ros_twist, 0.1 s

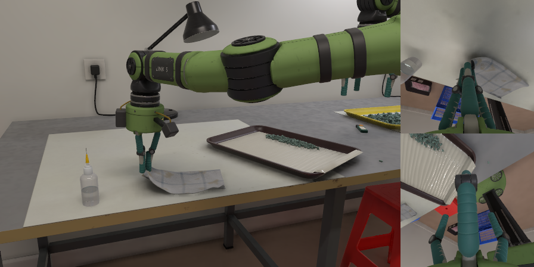R 410 55 932, 0 0 -100, 0 -100 0, 102. L 465 607 783, 1 5 -100, 77 -63 -3, 4. Camera -265 727 1077, 91 -32 -28, -33 -94 1

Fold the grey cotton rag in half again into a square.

right_twist: {linear: {x: 0.000, y: 0.000, z: 0.000}, angular: {x: 0.00, y: 0.00, z: 0.00}}
right_gripper: {position: 0.102}
left_twist: {linear: {x: -0.006, y: -0.045, z: 0.149}, angular: {x: 0.59, y: -0.05, z: 0.00}}
left_gripper: {position: 0.000}
